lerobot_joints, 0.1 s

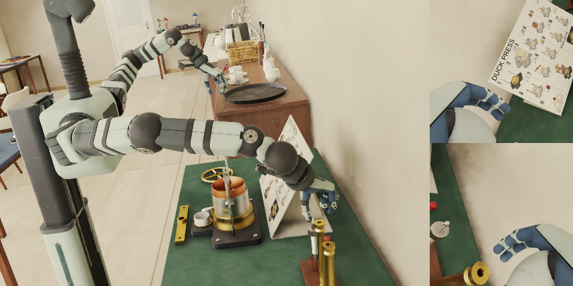R joints 106 36 41 39 23 -44 -81, 672 -384 239, 0 0 -100, 87 49 0, 44, tips 12 11 105, 20 68 105, 5 68 105, -8 34 55. L joints 167 73 38 107 69 -20 -80, 448 369 382, 0 0 -100, -91 42 0, 39, tips 12 -14 104, 20 -65 106, 5 -65 105, -9 -34 56. Torso joints 728. Base. Camera 518 -1234 759, -6 94 -34, 99 1 -15
{"right_j1.pos": 105.6, "right_j2.pos": 35.8, "right_j3.pos": 40.5, "right_j4.pos": 39.5, "right_j5.pos": 22.7, "right_j6.pos": -44.3, "right_j7.pos": -80.9, "right_grip.pos": 54, "right_thumb_x.pos": 12.4, "right_thumb_y.pos": 11.2, "right_thumb_z.pos": 104.5, "right_index_x.pos": 20.2, "right_index_y.pos": 67.6, "right_index_z.pos": 104.9, "right_middle_x.pos": 5.1, "right_middle_y.pos": 67.6, "right_middle_z.pos": 104.9, "right_ring_x.pos": -8.2, "right_ring_y.pos": 33.5, "right_ring_z.pos": 55.3, "left_j1.pos": 166.9, "left_j2.pos": 73.4, "left_j3.pos": 38.1, "left_j4.pos": 106.8, "left_j5.pos": 69.2, "left_j6.pos": -20.3, "left_j7.pos": -79.6, "left_grip.pos": 48, "left_thumb_x.pos": 12.5, "left_thumb_y.pos": -13.7, "left_thumb_z.pos": 104.4, "left_index_x.pos": 19.6, "left_index_y.pos": -65.0, "left_index_z.pos": 105.6, "left_middle_x.pos": 5.4, "left_middle_y.pos": -65.0, "left_middle_z.pos": 105.3, "left_ring_x.pos": -8.6, "left_ring_y.pos": -33.7, "left_ring_z.pos": 55.5, "t1.pos": 728.1, "forward.pos": 0.0, "left.pos": 0.0, "turn_left.pos": 0.0}

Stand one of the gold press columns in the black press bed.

{"right_j1.pos": 103.6, "right_j2.pos": 36.1, "right_j3.pos": 41.2, "right_j4.pos": 40.1, "right_j5.pos": 21.3, "right_j6.pos": -42.6, "right_j7.pos": -80.7, "right_grip.pos": 54, "right_thumb_x.pos": 12.5, "right_thumb_y.pos": 11.8, "right_thumb_z.pos": 104.5, "right_index_x.pos": 20.2, "right_index_y.pos": 67.8, "right_index_z.pos": 105.0, "right_middle_x.pos": 5.0, "right_middle_y.pos": 67.2, "right_middle_z.pos": 104.9, "right_ring_x.pos": -8.2, "right_ring_y.pos": 33.5, "right_ring_z.pos": 55.4, "left_j1.pos": 166.9, "left_j2.pos": 73.4, "left_j3.pos": 38.1, "left_j4.pos": 106.8, "left_j5.pos": 69.1, "left_j6.pos": -20.3, "left_j7.pos": -79.6, "left_grip.pos": 48, "left_thumb_x.pos": 12.7, "left_thumb_y.pos": -14.0, "left_thumb_z.pos": 104.5, "left_index_x.pos": 19.6, "left_index_y.pos": -64.9, "left_index_z.pos": 105.6, "left_middle_x.pos": 5.3, "left_middle_y.pos": -65.2, "left_middle_z.pos": 105.4, "left_ring_x.pos": -8.6, "left_ring_y.pos": -33.7, "left_ring_z.pos": 55.6, "t1.pos": 728.1, "forward.pos": 0.2, "left.pos": -0.1, "turn_left.pos": 0.0}
